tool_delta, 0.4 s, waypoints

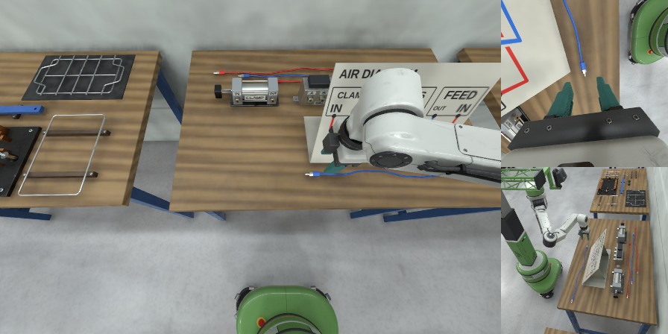R 211 445 191, 0 100 0, -1 0 -100, 45. Base. Head 0 69. Camera 1437, 0 93 36, 100 0 0

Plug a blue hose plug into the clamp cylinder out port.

R502499531500500499494 B500500500
